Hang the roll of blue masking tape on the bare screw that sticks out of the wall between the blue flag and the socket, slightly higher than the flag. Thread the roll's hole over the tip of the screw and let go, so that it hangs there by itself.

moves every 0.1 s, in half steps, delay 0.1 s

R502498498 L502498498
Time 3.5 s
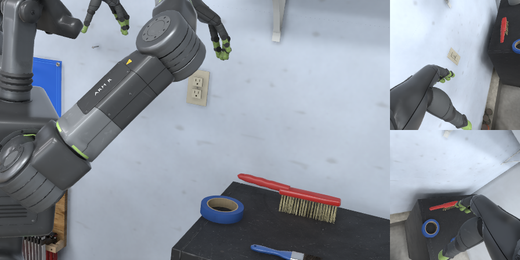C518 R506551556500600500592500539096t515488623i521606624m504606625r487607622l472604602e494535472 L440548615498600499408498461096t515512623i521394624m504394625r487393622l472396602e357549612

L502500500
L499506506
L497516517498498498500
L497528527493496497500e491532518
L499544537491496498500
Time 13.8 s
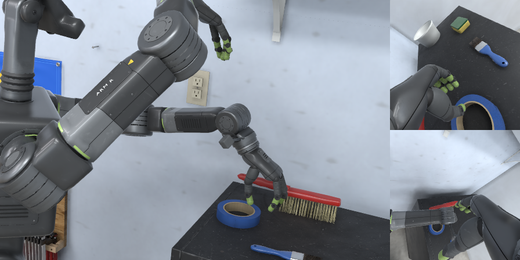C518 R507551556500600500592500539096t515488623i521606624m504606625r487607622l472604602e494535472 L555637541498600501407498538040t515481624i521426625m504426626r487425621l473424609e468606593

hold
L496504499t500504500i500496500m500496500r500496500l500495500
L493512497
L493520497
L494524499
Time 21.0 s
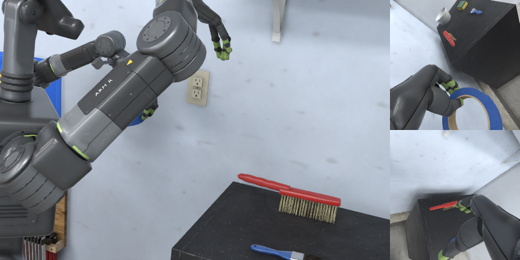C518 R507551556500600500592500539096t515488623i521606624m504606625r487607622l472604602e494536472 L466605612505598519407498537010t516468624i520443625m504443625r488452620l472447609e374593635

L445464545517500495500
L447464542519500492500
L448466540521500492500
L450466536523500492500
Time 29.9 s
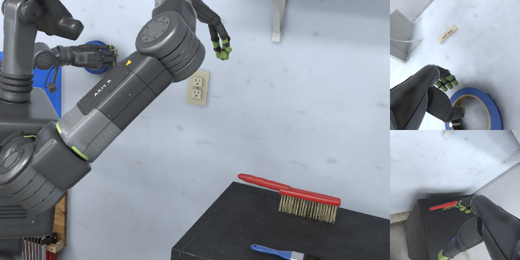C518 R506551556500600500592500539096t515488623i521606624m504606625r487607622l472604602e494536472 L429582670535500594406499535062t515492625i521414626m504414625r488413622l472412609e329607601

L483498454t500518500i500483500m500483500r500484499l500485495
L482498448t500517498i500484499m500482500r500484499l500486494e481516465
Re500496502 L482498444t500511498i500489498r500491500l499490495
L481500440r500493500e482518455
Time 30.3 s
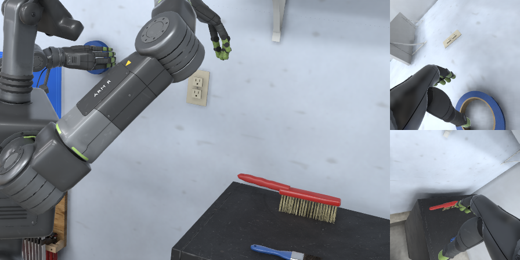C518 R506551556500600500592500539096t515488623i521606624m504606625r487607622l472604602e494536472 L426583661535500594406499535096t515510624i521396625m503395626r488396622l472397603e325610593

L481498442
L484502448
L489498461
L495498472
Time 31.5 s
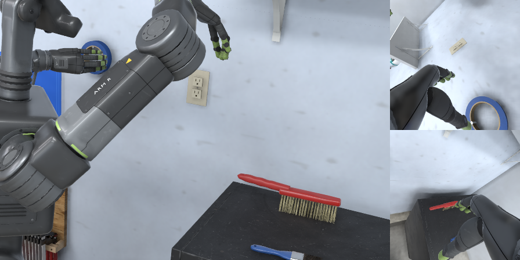C518 R506551556500600500592500539096t515488623i521606624m504606625r487607622l472604602e494535472 L421583649535500594406499535096t515512623i521396625m503394626r488393622l472399604e321613583

hold
hold
hold
hold
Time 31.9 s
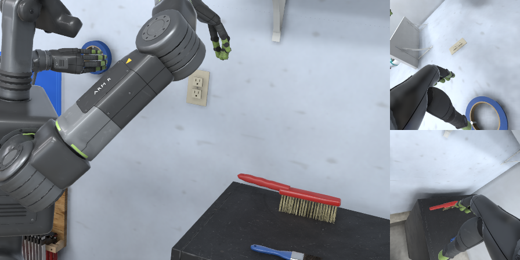C518 R506551556500600500592500539096t515488623i521606624m504606625r487607622l472604602e494535472 L421583649535500594406499535096t515512623i521396625m503394626r488393622l472399604e321613583

done
